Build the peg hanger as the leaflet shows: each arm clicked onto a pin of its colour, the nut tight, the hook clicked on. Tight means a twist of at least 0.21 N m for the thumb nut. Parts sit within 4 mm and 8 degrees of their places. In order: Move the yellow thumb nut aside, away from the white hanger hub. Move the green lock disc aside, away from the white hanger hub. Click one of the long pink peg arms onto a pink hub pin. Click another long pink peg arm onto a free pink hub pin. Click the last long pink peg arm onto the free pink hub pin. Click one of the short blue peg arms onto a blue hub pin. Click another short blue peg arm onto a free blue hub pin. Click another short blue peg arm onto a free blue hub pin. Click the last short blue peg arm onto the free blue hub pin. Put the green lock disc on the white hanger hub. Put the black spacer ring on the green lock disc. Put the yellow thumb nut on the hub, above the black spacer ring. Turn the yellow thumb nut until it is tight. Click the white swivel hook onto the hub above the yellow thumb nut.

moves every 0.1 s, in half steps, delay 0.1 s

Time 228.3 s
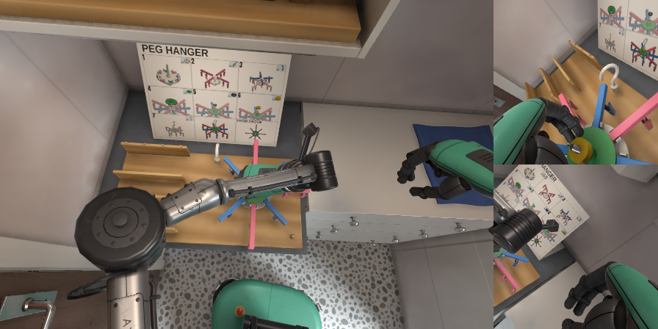C567 R581596281500600500466500594010t515534624i524559625m507559625r490540566l479539559e658561208 L517650295501600500599499483034t515478624i524428625m507428625r490460566l479461560e469582255

L501500498500504500500t500491500i500509500m500510500
L498500499500512500500t500499500i500499500m499500500
L498498499500526500500t500495499i499500500m499501499r500500498l500500499
L500498500500558500500t500491498i499501499m500502498r500500497l501500497
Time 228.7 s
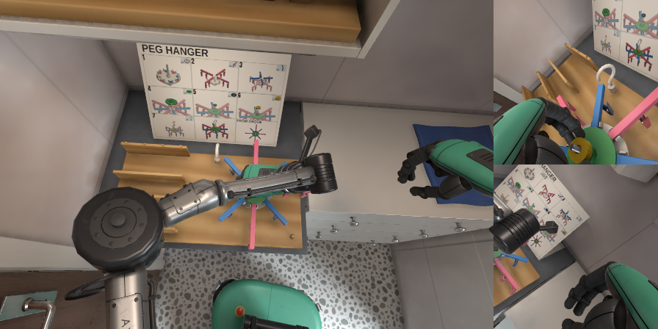C567 R581596281500600500466500594010t515534624i524559625m507559625r490540566l479539559e658561208 L517650295500600500596500473028t516474624i524430625m506432625r490460566l479461560e467581255

L498498499500588500500t500490497i499504499m500504498e443470480
L496498498498602499500t500490497i500504499m500505498r500500497l501499497
L496498498497606501500t500489497i500505499m500505498r500500497l501499497
L496496500498606499500t500489497e417480449
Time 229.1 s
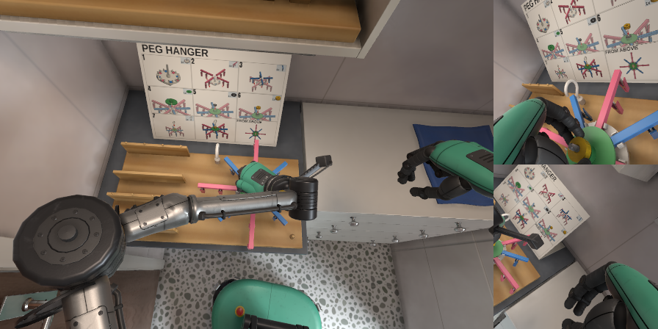C567 R581596281500600500466500594010t515534624i524559625m507559625r490540566l479539559e658561208 L517650295500600499556500417024t517471623i523432625m506433624r490460562l479460556e454577249

L496498500498606499500t500487497i499507499m500507499r500500497l500500498
L496500498498606499500l500500498
L496500498499606497500r500499497l500500498e436492440
L496500498499596497500t498486496i499507498m500507497l500499498
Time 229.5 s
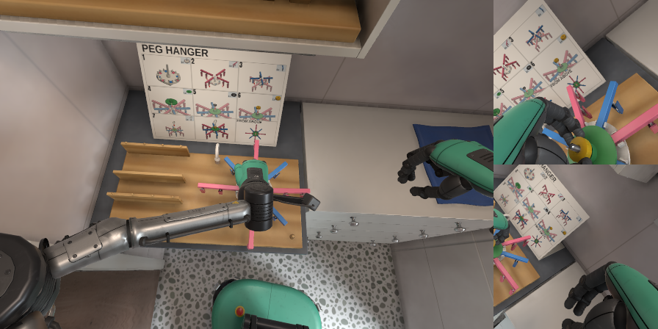C567 R581596281500600500466500594010t515534624i524559625m507559625r490540566l479539559e658561208 L517650295499600499480499402023t518471624i523433625m506434625r490460559l479460553e438575237

L494500498499586497500r500499498
Re500500500 L496502498499580497500e486488483
L497500501498572499500
L497498503498566499500m500508498r500499499l500499499
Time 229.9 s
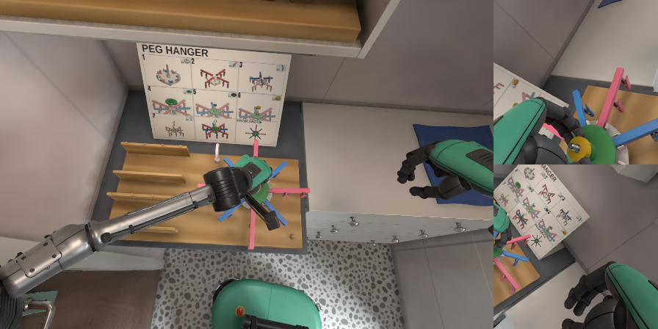C567 R581596281500600500466500594010t515534624i524559625m507559625r490540566l479539559e658561208 L517649295499600500428499430022t517470624i523432625m506433624r490459557l478459552e435571233

Re500500500 L497500503498564499500e502522505
L497500503498568499500e504544506
L497500501498574499500r500499499e512550514
L499500502496580498500
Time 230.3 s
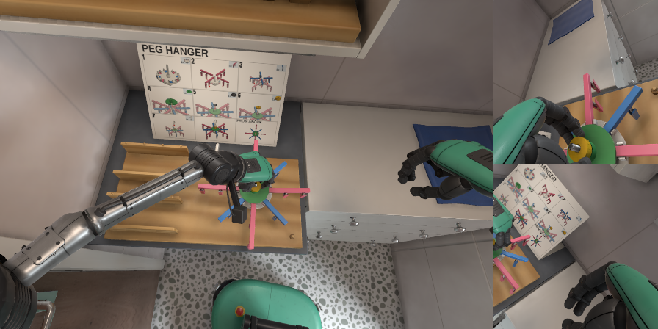C567 R581596281500600500466500594010t515534624i524559625m507559625r490540566l479539559e658561208 L516649296499600501403499474022t517470624i523432625m506433625r490458556l478458551e436578235

L499502502496592498500
L501502503496602500500
L504502502496606500500
L504500502496592500500
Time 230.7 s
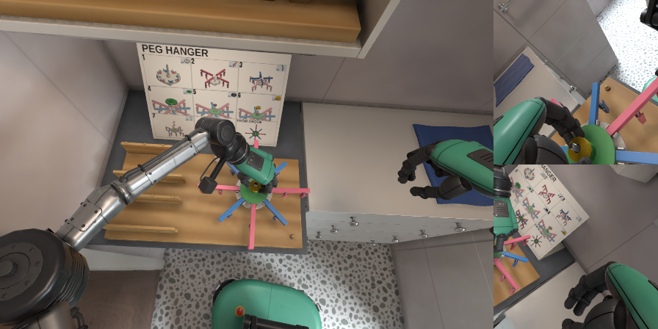C567 R581596281500600500466500594010t515534624i524559625m507559625r490540566l479539559e658561208 L517649296500600501411500545022t517470624i523433625m506433625r490458556l478458551e448584245

L502500501498550499500
L501500498497516501500
hold
L501500498
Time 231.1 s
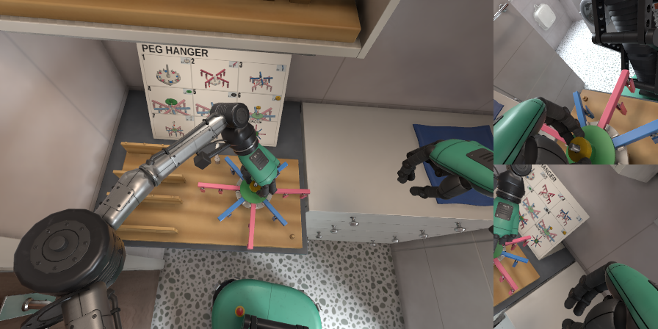C567 R581596281500600500466500594010t515534624i524559625m507559625r490540566l479539559e658561208 L517649296500600500423500564022t516470624i523433625m506433625r490458556l478458551e454585249

L501500498500498500500t499492498i500504500m500505499
Lt500499500i500501500m500501500
L500500500500494500500t500501500i500499500m500499500
L500500500500484500500t500501500i500498500m500498500e488492493
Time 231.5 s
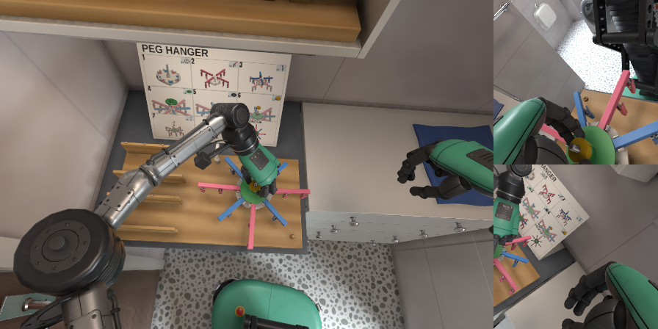C567 R581596281500600500466500594010t515534624i524559625m507559625r490540566l479539559e658561208 L517649296500600500422500562025t516473624i523432625m506433625r490458556l478458551e454585248

L498500499500466500500t500501500i500497500m500497500
L496500498502432501500t500502500i500497500m500497500
L494500498502406501500
L496496498503396499500i500501500e429480441
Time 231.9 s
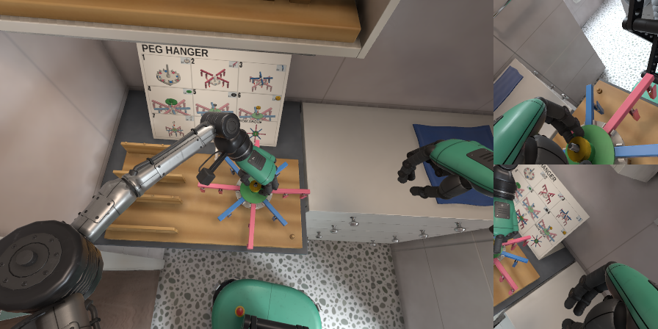C567 R581596281500600500466500594010t515534624i524559625m507559625r490540566l479539559e658561208 L516650296499600499402499521030t516474624i523429625m506429625r490458556l478458551e444583241

L499496497503398499500
L501496498503410499500
L501498498503422499500
L501498498503426499500
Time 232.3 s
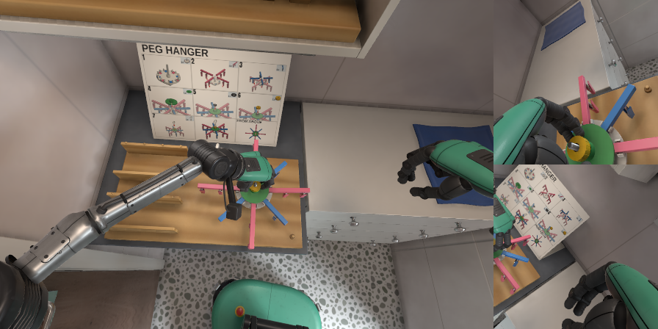C567 R581596281500600500466500594010t515534624i524559625m507559625r490540566l479539559e658561208 L516649296499600499411499455031t516475624i524430625m506429625r490458556l478458551e434579232

L503500499503426499500i499502500
L501500498503426499500i499502499
L500500500502422501500
L499498502502414501500
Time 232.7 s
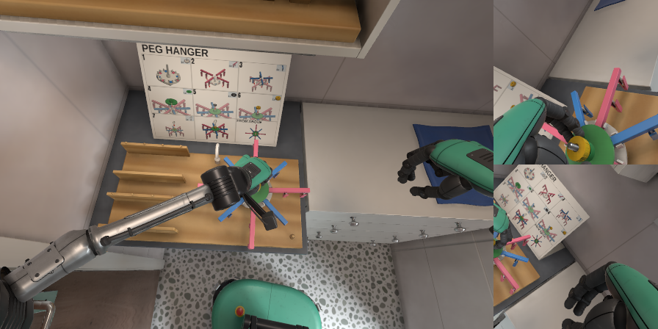C567 R581596281500600500466500594010t515534624i524559625m507559625r490540566l479539559e658561208 L516650295500600499448499415030t516475624i523431625m506429625r490458556l478458551e433579231

L501498503502408501500e531508535
L503498503502400501500
L503498503502396501500e564510560
L504500502502394501500
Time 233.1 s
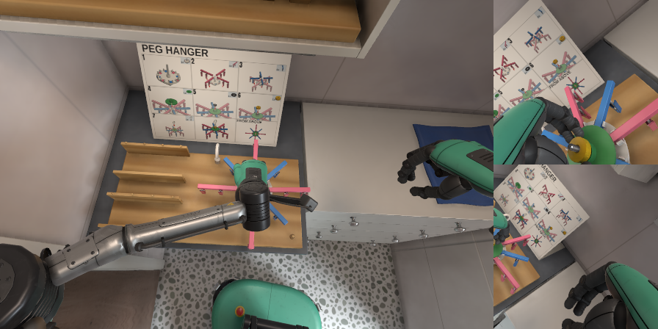C567 R581596281500600500466500594010t515534624i524559625m507559625r490540566l479539559e658561208 L516650295501600499517499401030t516475624i523431624m506429625r490458556l478458551e442582240

L504500500502392501500e585516560
L504502500501392503500t500502500i500499501r500501502l500501501
L504500500501394503500i501498501r500502503
L503502499499394502500t499502500i501498501m500499500r500501506l501502505e582508537
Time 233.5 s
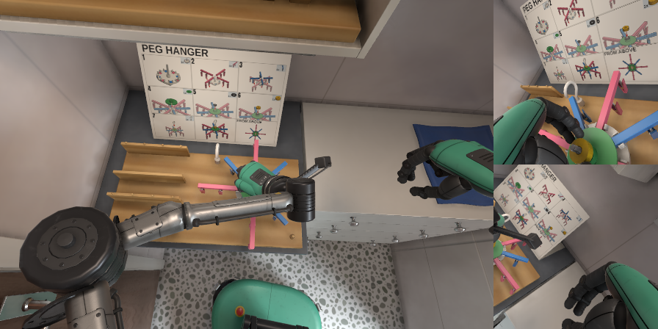C567 R581596281500600500466500594010t515534624i524559625m507559625r490540566l479539559e658560208 L517650296501600501582500443032t516476624i523430625m506429625r490459557l478459552e459587251

L501502498497406501500i501498500r500501504l500500504e572482531
L502498501499446502500t499501500l500501503
L503498499500482500500i500499500r500500502l500500502
L499500497r500500502
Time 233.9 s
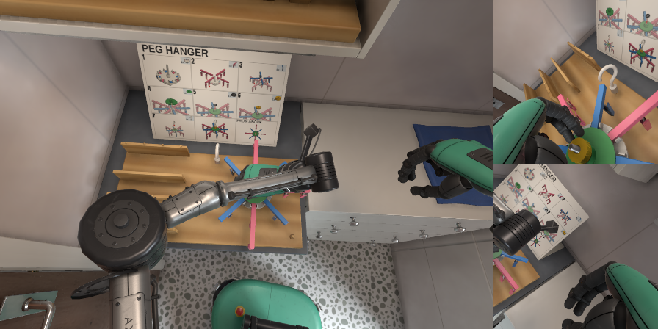C567 R581596281500600500466500594010t515534624i524559625m507559625r490540566l479539559e658560208 L518650295500600500599500484034t515477624i524429625m506428625r490460562l478460556e469585255

Ll500500502
Lr500500502
Li500501500r500500503l501501503
Lt500494500i500506500m501506500e503488503
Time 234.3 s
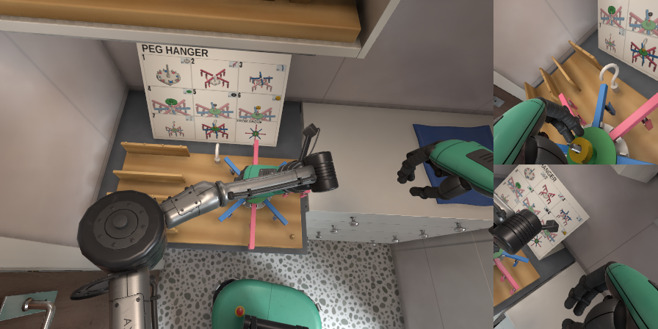C567 R581596281500600500466500594010t515534624i524559625m507559625r490540566l479539559e658560208 L517650295500600500599500483034t515478624i524429625m506428625r490460565l478460558e469585255

L500500500500502500500t500492500i500508500m501508500
L500500500500504500500t501491498i499504499m500504499r500500499l500500499e501484503
L500498500500504500500t500501500i499500500m499500500r499500500l500499500e502484501
L500498500500504500500t501489497i499506498m499505498r500500499l500500499e500490500
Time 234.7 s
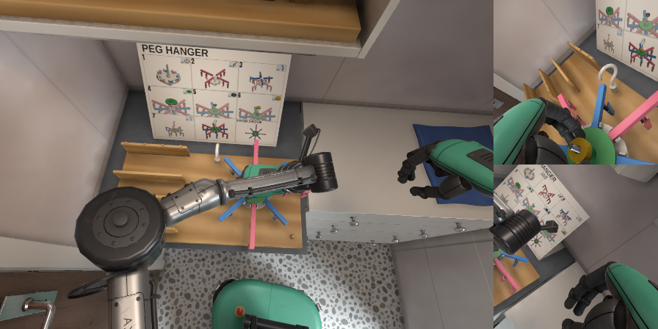C567 R581596281500600500466500594010t515534624i524559625m507559625r490540566l479539559e658561208 L518650295500600500598500481025t515473624i523433625m506433625r490460565l479461559e469581256

L500498500498506499500t502477493i499513497m500512496r500500497l500500498
L499500497498514499500t503468488i498517495m500516494
L499498497500522500500r500500497l501500497
L498498499500548500500t503469488i498517495m499515494r500500497
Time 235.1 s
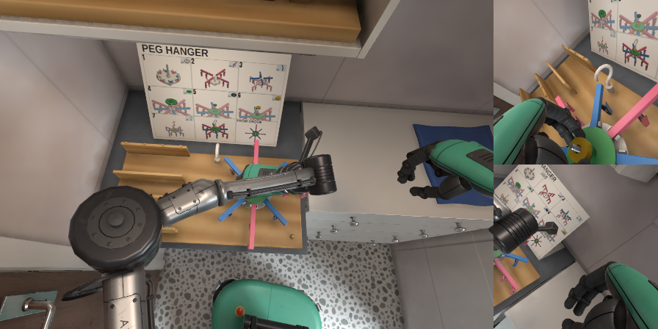C567 R581596281500600500466500594010t515534624i524559625m507559625r490540566l479539559e658561208 L517650295501600500596499472021t516471624i523435625m506435625r490460563l479461557e467580255

L498498499500580500500i498517494l501499498e451478481
L498498499498600499500t502469487r500500497l500499498
L496498498498604499500l500500498
L496498500500604500500r500499497l500500498
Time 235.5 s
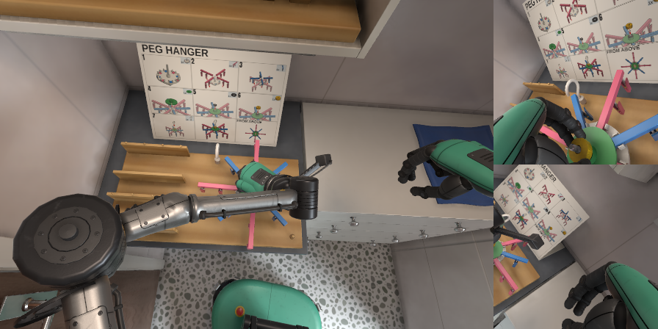C567 R581596281500600500466500594010t515534624i524559625m507559625r490540566l479539559e658561208 L517650295501600499557499418020t516471624i524435625m505436625r490460559l479460554e454576249

L496500500500604500500
L496500498498606499500l500499498
L496500498498604499500r499499498
L496500498498596499500e451492451
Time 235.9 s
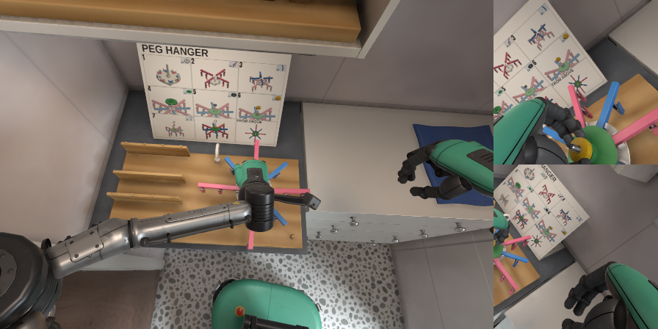C567 R581596281500600500466500594010t515534624i524559625m507559625r490540566l479539559e658561208 L517650295499600499483499401020t516470624i524435625m505435625r490459557l479459552e438576237

Re499504502 L496500498498588499500
L496500498499582497500r500498499l500499499e482488481
L496502498499574497500
L496500500498568499500
